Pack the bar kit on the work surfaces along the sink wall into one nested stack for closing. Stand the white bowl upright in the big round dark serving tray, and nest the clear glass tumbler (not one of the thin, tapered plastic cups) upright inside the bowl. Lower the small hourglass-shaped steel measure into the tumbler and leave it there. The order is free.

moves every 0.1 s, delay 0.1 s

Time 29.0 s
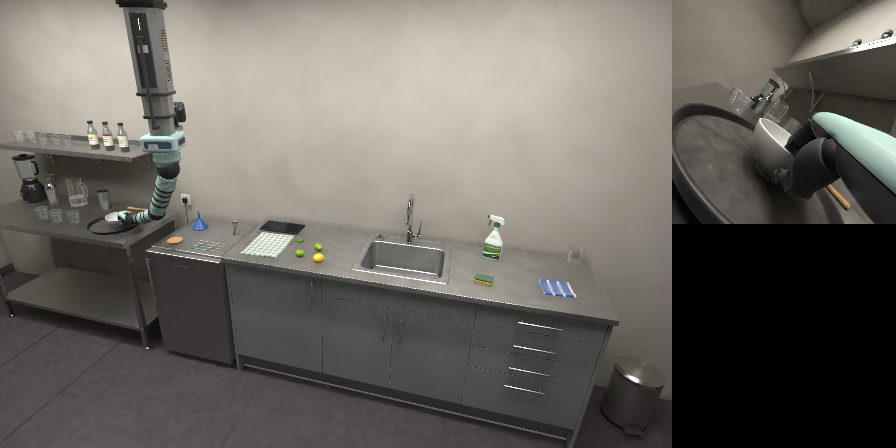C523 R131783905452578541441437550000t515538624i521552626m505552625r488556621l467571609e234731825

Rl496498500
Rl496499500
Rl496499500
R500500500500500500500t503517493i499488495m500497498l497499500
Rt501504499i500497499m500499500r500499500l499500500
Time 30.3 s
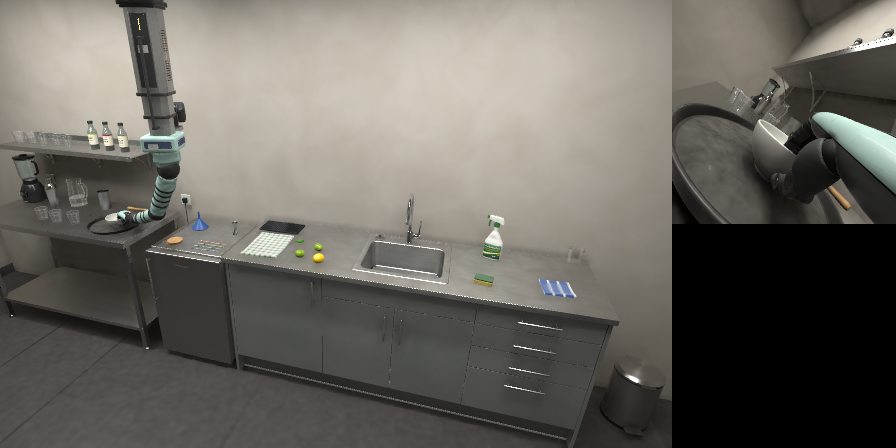C523 R131783905452578541441437550019t515528624i522563626m505562625r488565621l465580609e234731825

Rt500493500m500509500r499508500l499503501
Rt500498500i500502500m500505500r500504500l500501500
Rt500501500r500500501l500499500
Rl500499500
Rr500499500l500498500
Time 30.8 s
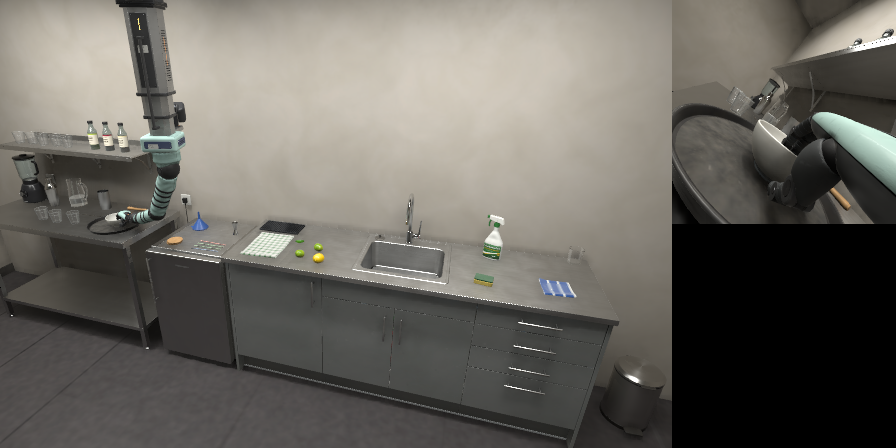C523 R131783905452578541441437550032t515523624i523570625m505570625r487571622l465582610e234731825

Rl501497500
hold
R501498500t500499500i500502500m500502500r500501500
R502493499l500499500
R505486497t500497500i500504500m500504500r500503500l500501500
R509478495500499500500t500496500i500504500m500504500r500504500l500502500
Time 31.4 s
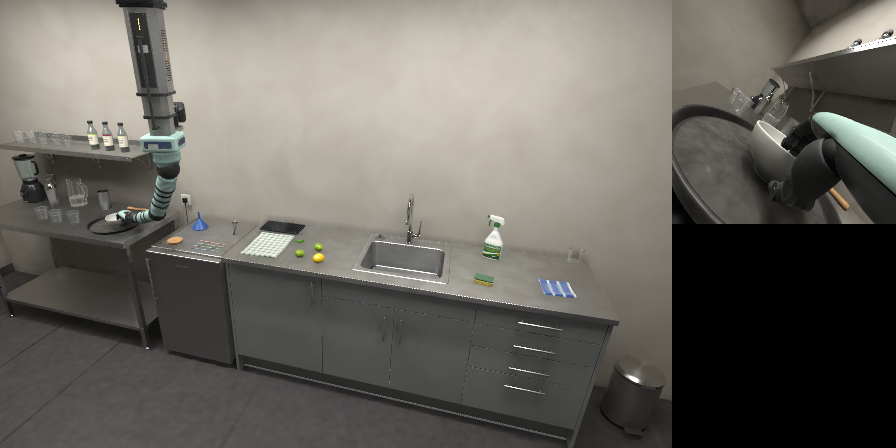C523 R132780905452578541441437550035t515522624i523572625m505572625r487572622l465581610e236733823

R516473497499500499500
R528476506496503497500t500496500i500503500m500503500r500503500l500502500
R538481514494506496500r500503500
R544485519493508495500t500497500i500503500m500503500r500503500l500501500
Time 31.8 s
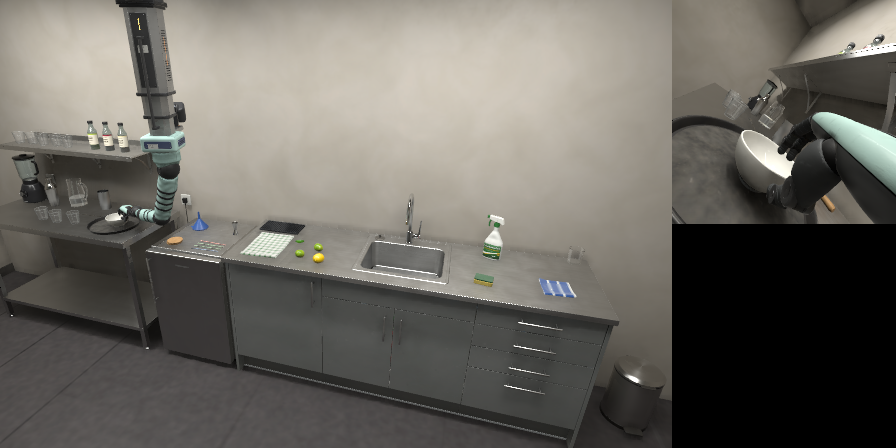C523 R141770906456581539440441554043t515518624i523576625m505576625r487576622l464583610e246738819

R545488519492508494500
R546488520492508494500t500497500i500503500m500503500r500503500l500501500
R546488520493509494500
R545488519493509494500t500497500i500503500m500502500r500503500l500501500
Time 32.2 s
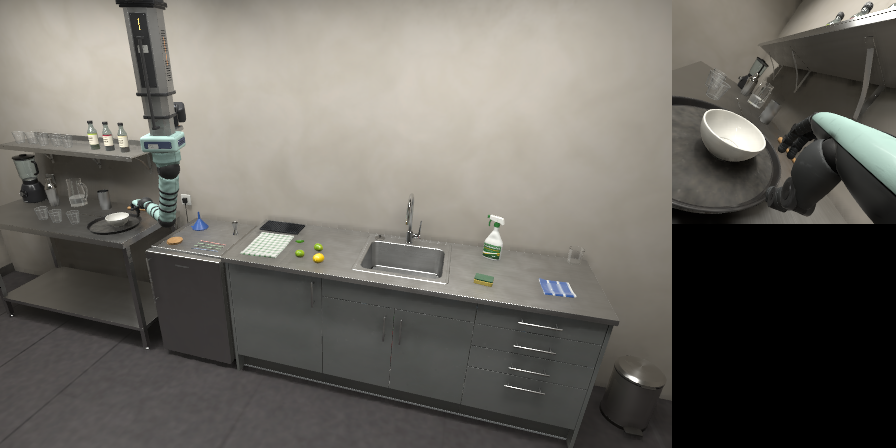C523 R162765914467588534443453568049t515515624i523579625m505579625r486579622l464584610e252740819

R545487519492508494500
R546486519492508494500t500497500i500503500m500503500r500503500l500501500
R547487518493509494500i500501500m500502500r500502500
R547490515492508493500t500497500i500503500m500503500r500503500l500501500
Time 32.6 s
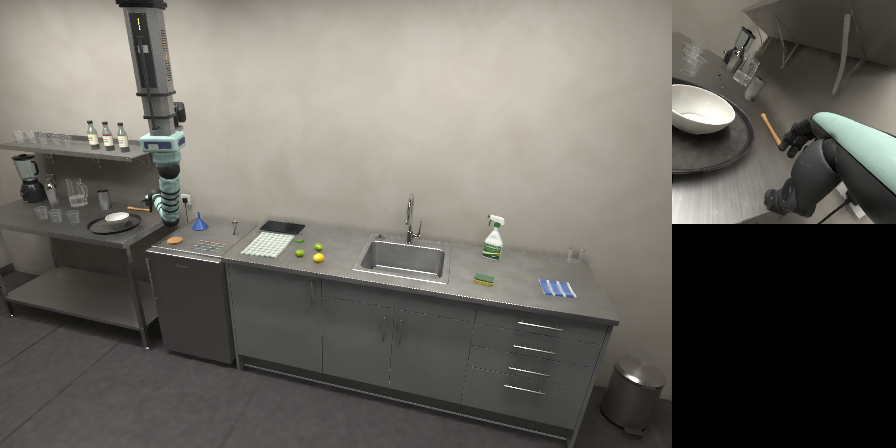C523 R186759923481595526450467581056t515511624i524582625m505582625r486583622l464586610e256740823

R548491514492508494500i500501500r500501500
R549491513494508495500t500497500i500503500m500503500r500502500l500501500
R550493509495508496500l500499500
R551494507497509497500m500501500
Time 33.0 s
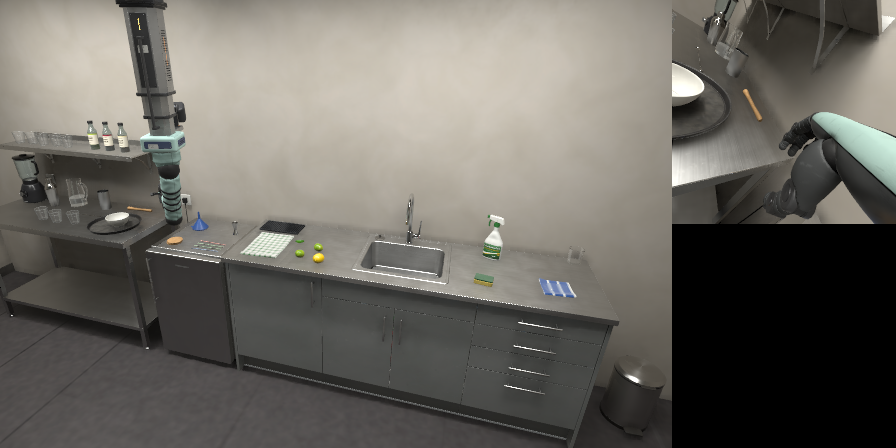C523 R205756928490598519457478588061t515509624i524584625m505585625r486584622l464587609e260740826

R551495505499509499500r500501500
R551497502500509500500
R552499500500510499500
R551500497500510499500
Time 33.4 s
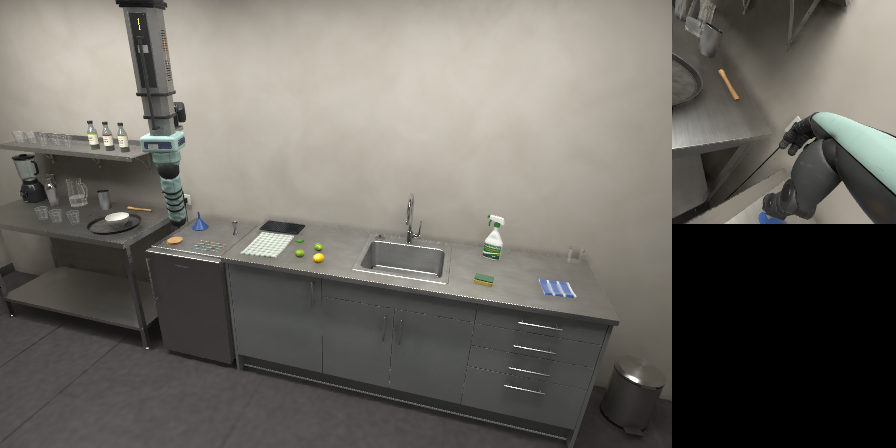C523 R230754930494598519472480594062t515508624i524585625m505585625r486585622l464585610e266742823

R551500495500510500500
R552500494500510500500
R551500492500510500500
R550501489500510499500
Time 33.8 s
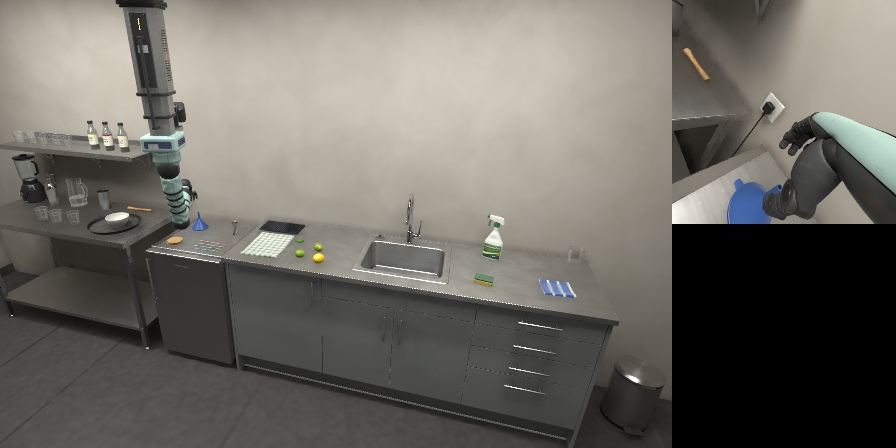C523 R253754927497598520486480597062t515508624i524585625m505585625r486585622l464585610e273744817

R551501487500511499500
R550500485500511500500
R550500483500510500500
R549500480499511499500
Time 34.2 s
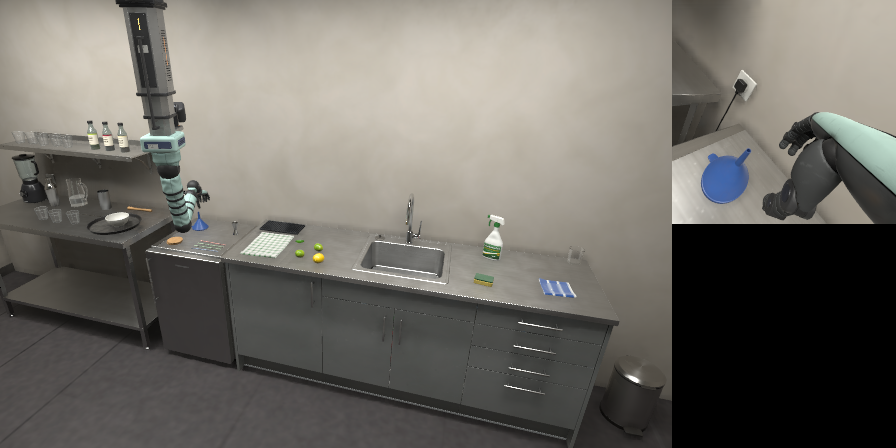C523 R275754921500598520502480598062t515508624i524585625m505585625r486585622l464585610e277746810

R548500478499511499500
R546500476500511500500
R547500474500512500500
R544501473500512500500
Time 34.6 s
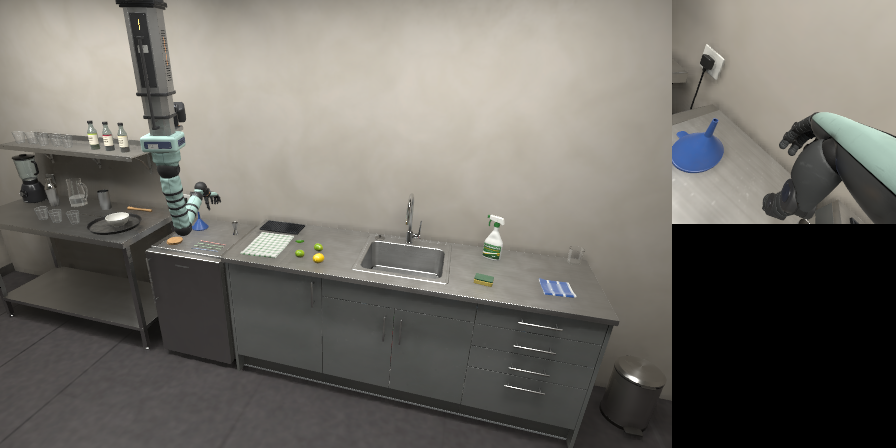C523 R295753910503598519519480596062t515508624i524585625m505585625r486585622l464585610e278747802

R542501474500511499500
R539500476499510499500
R534500479499509500500
R527501484500507500500
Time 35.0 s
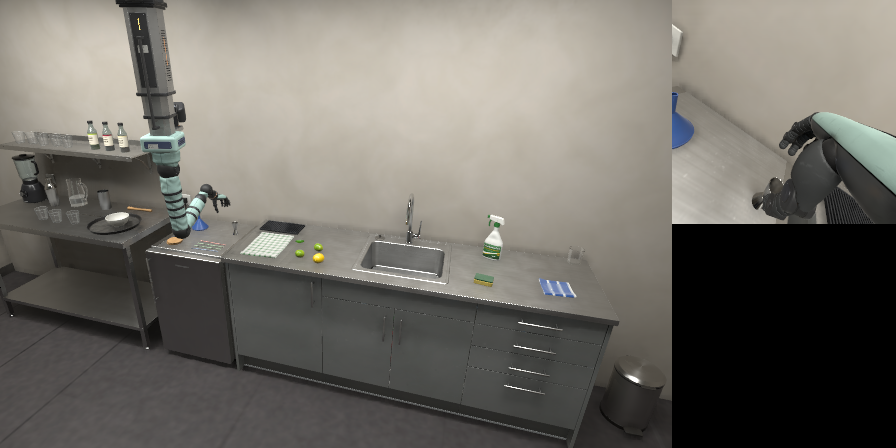C523 R310753901506598519533480593062t515508624i524585625m505585625r486585622l464585610e278748796

R520501488500505499500
R513500492500503499500
R508500496500502500500
R504501498
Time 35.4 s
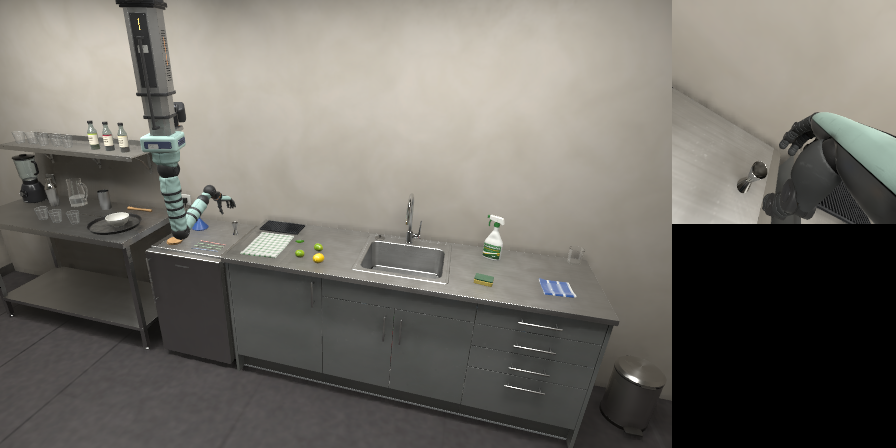C523 R317754897508598518539480590062t515508624i524585625m505585625r486585622l464585610e278748795

hold
hold
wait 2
Rt500497501i500504501m500502500r500497500
Rt500490501i501508502m500508501r502479493l502489501
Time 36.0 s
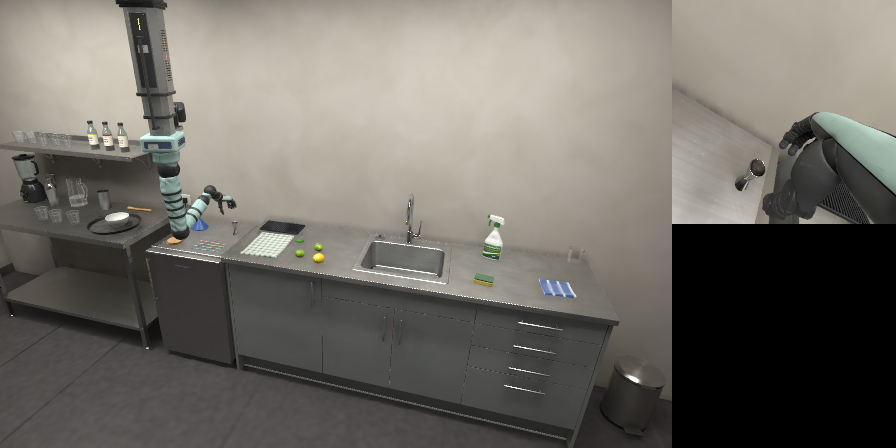C523 R318754896508598518539480590063t515508624i524586625m505585625r486585622l464585610e278748795

Rt500484500i501515501m500515501r503462476l506468492
Rt501484498i501514499m500517500r503460453l509455470
Rm500513499r501478457l506465454
Ri501505499r500493474l502487463
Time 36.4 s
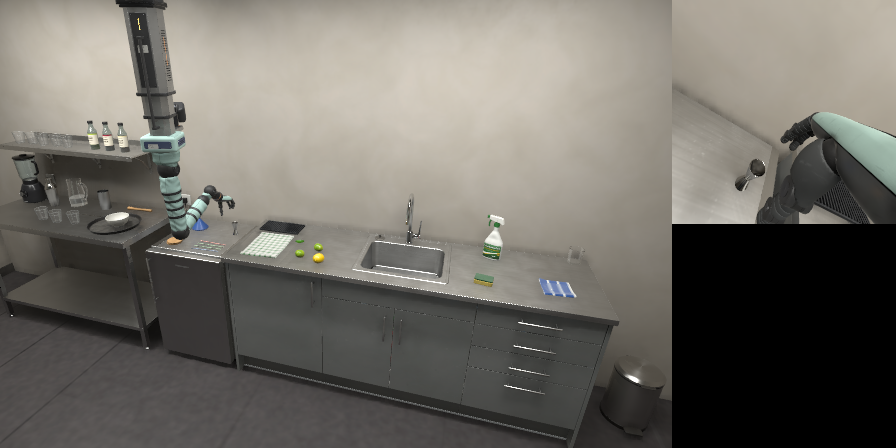C523 R318754896508598518539480590096t515491624i526602625m505602626r489542585l472543590e278748795

Rr500499491
Rt500499500r500500495l500500494
Rl500500496
hold
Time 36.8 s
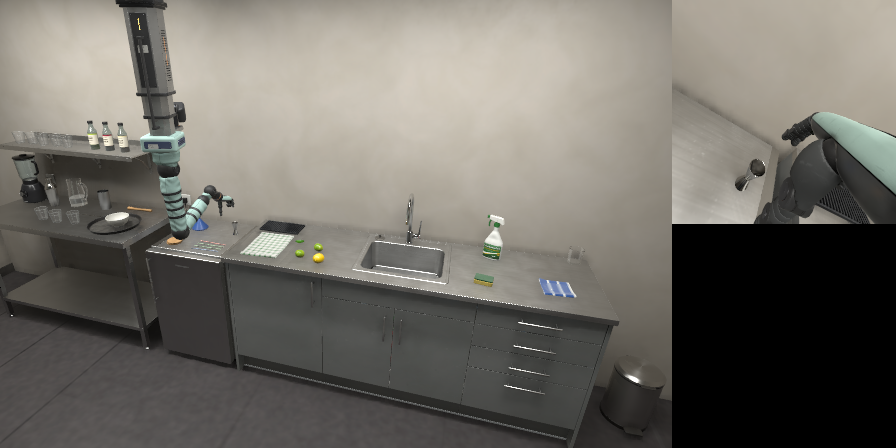C523 R318754896508598518539480590096t515488623i526604625m505606625r489540568l473537562e278748795

Rr500500499
R501502502t500503501i500497500m500497500
R502506505498500501500t500507502i499493501m500493500
R505514511496500502500t500510501i499491500m500490500
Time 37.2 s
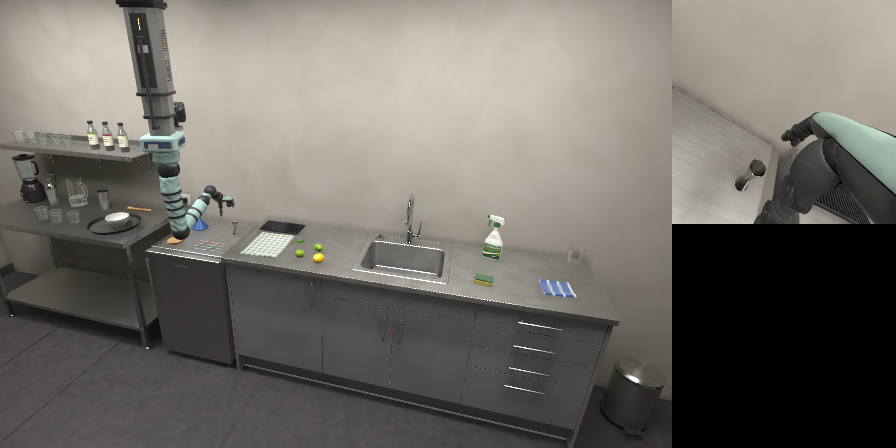C523 R319756898507598516540483590092t515492624i525596627m505601625r489540566l473538560e278748796

R508522519495500502500t500511501i500495499m500489500
R511530525493500503500t500511500i500497498m500489500
R512534528492500504500t500510500i500496499m500489500
R511533526493500503500t500503500i500497500m500495500
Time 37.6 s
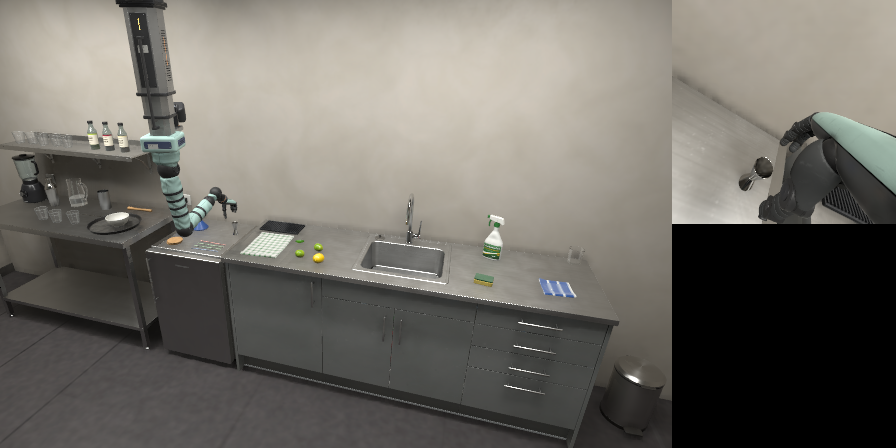C523 R323769908502600505540495591068t515506625i524590626m505587625r489540566l473538560e283746806

R508530518494500503500t500503500i500496500m500496500
R504527512496500502500t499502500i500496500
R503524507
R501520503t500503500i500499500m500498500
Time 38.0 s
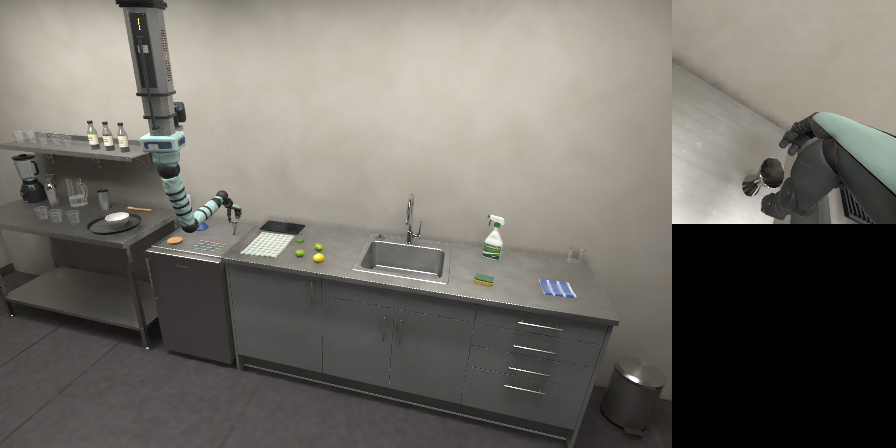C523 R325780913500600500540500592063t515507625i524586626m505585625r489540566l473538560e285745812

R501516500t501511499i500496500m500494499r500500498l500500498
R501511500t500500499i500499500m500501500r500499500l500499500
Rt500498500m500502500r500500501l500500501
R500500500r500500501l500500501
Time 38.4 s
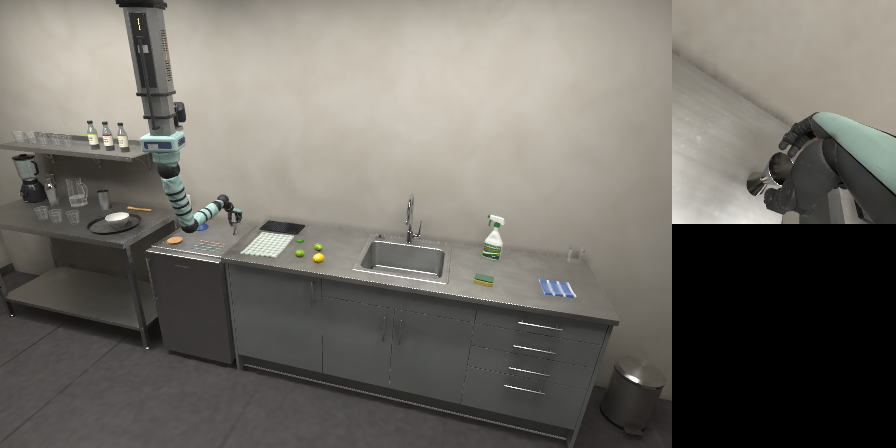C523 R325785913500600500540500592060t515510624i524584626m505585625r489540566l473537560e285745812

Rt500498500
hold
R500500500t500503500i500497500m500496500
Rt500505500i500496500m500495500
Rt500505500i500496500m500495500
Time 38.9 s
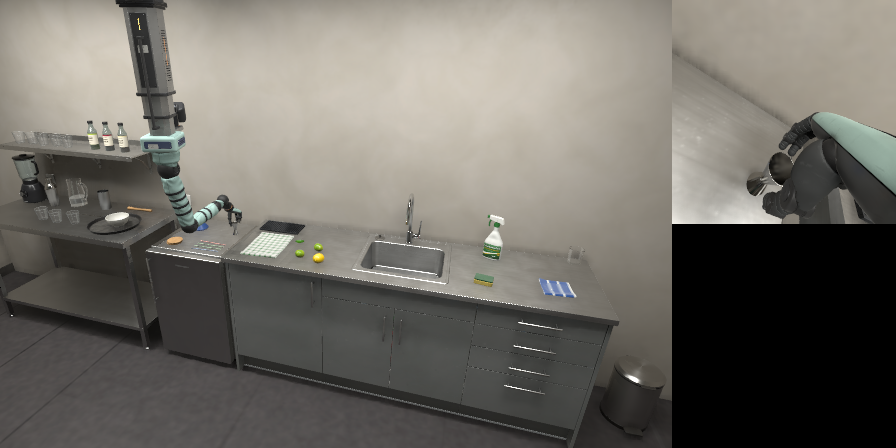C523 R325785913500600500540500592055t515512624i524582626m505581625r489540566l473537560e285745812

Rt500505500i500495500m500495500
Rt500504500i500495500m500495500
Rt500504500i500495500m500495500
Rt500504500i499494500m500495500
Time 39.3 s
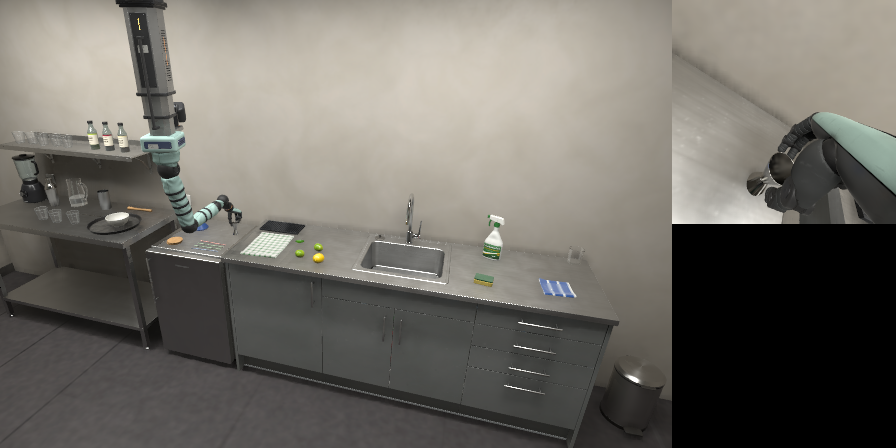C523 R325785913500600500540500592045t515516624i523577626m505576625r489540566l473537560e285745812

Rt500504500i499494500m500495500
Rt500504500i499494500m500495500
Rt500504500i499494500m500495500
Rt500499500i500498500m500498500
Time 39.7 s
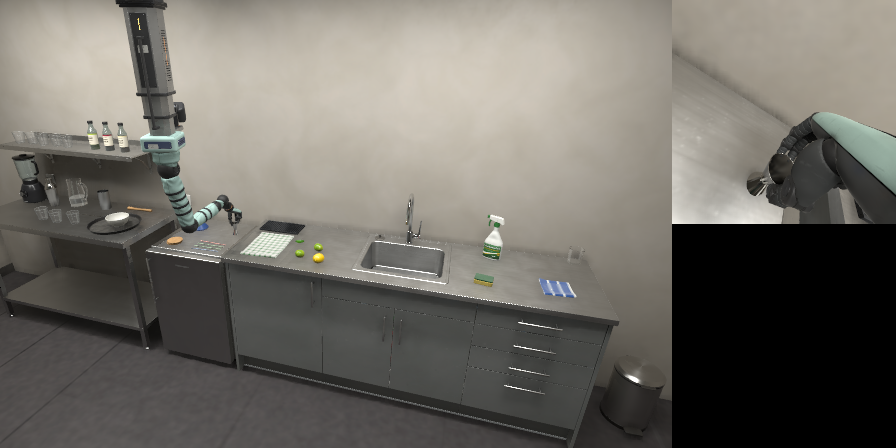C523 R325785913500600500540500592036t515519625i523570626m505571625r489540566l473537560e285745812

Rt500507499i500496499m500497499r500500499l500500499
Rt501516497i499493498m500495498r500500497l500500497
Rt502522495i499491497m500492497
Rr500500497l500500497
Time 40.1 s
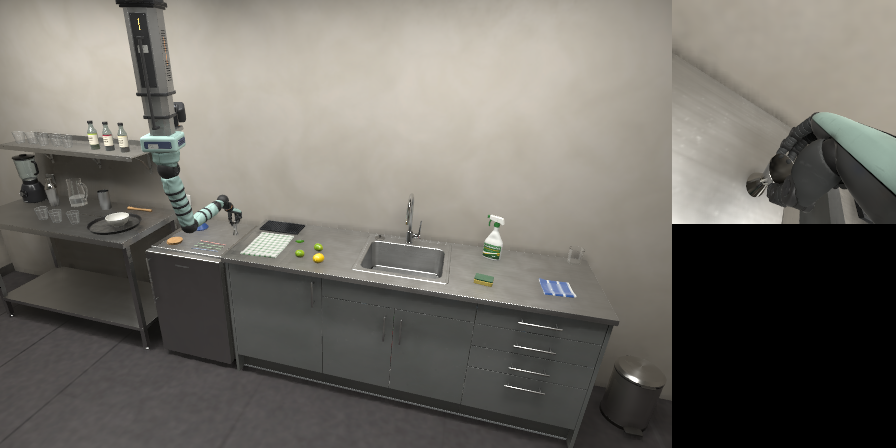C523 R325785913500600500540500592033t515521624i522569625m505570625r489540564l473538557e285745812

Rt502521495i499489497m500490497r500500497l500500498
Rr500500497l500500498
Rr500500497l500500498
Rr500501497l500501498
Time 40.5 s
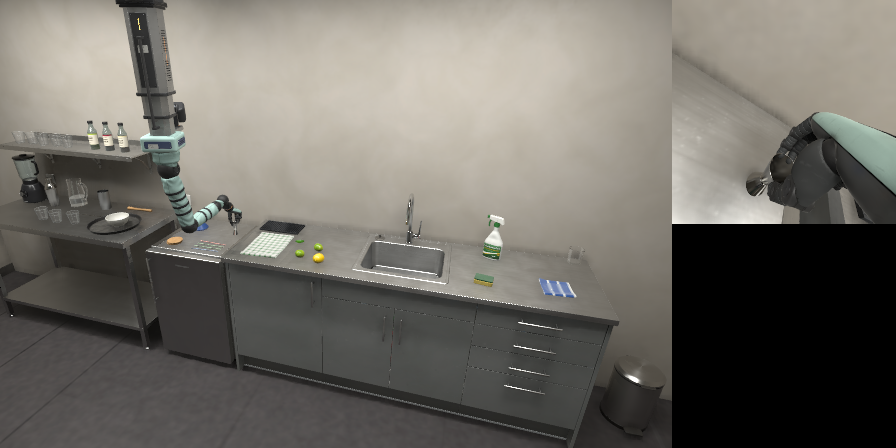C523 R325785913500600500540500592033t515522624i522569625m505569625r489540560l473538555e285745812

hold
Rr500501498l500501498
R500496500
R500490500r500501498l500501498
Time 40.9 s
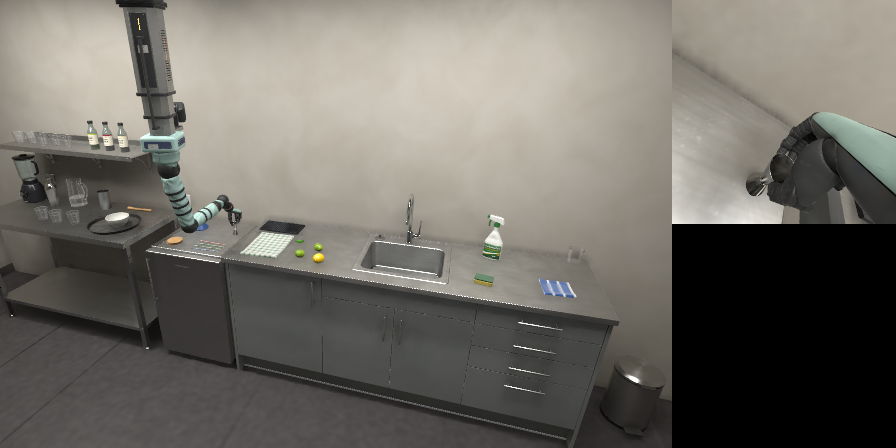C523 R325784913500600500540500592033t515521624i522569625m505569625r488541557l473539552e285745812

R500478499
R499465498
R506458495500501500500
R519459492500504500500
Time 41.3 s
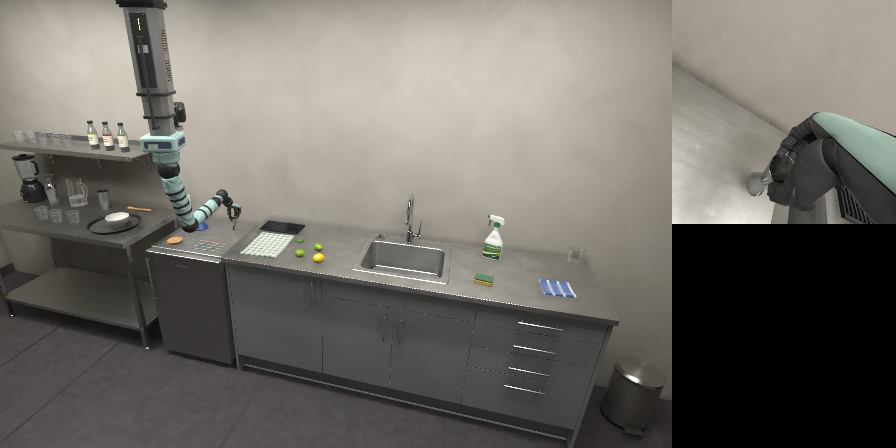C523 R327768911500600501541499591033t515521624i522569625m505569625r488542556l472539551e286745813

R533465489499507500500
R542474488499509500500
R548480487500510500500
R549483485500511500500
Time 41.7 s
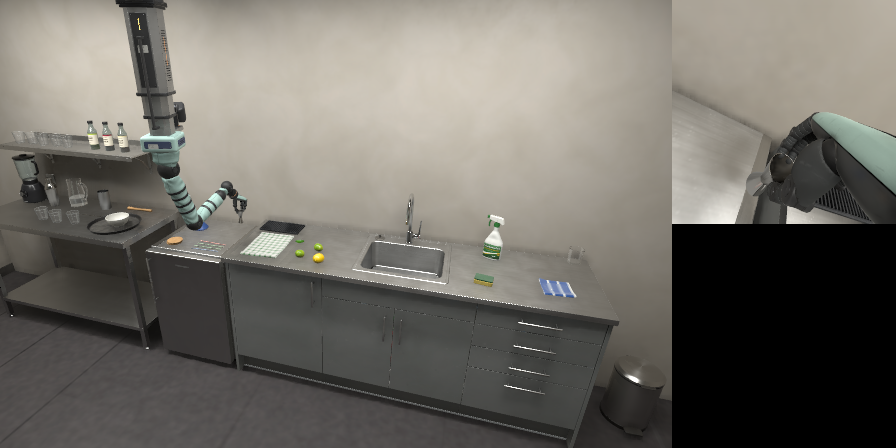C523 R343758907500600500552500585033t515521624i522569625m505569625r488542556l472539551e293742818

R550483486500510500500
R550483485499510500500
R550483485500510500500
R550483485500509500500
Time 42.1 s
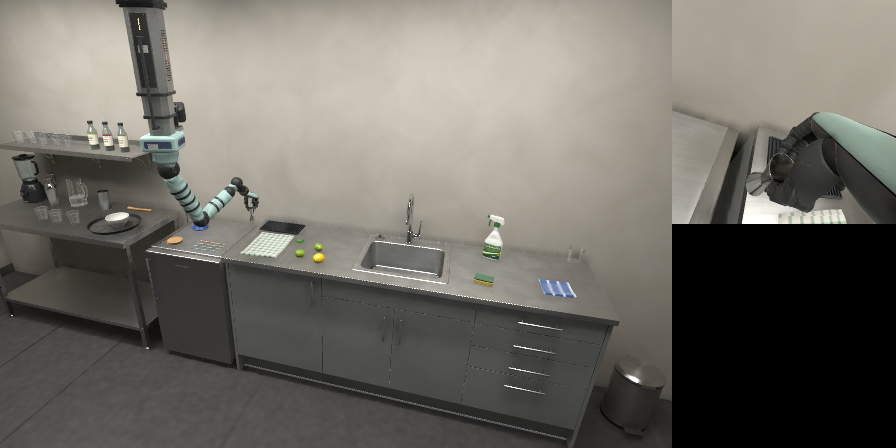C523 R364751901500600500565500576033t515522624i522569625m505569625r488542556l472539551e303738822

R550483485500509500500
R551482485500509499500
R549484485499508499500
R545485486499507500500
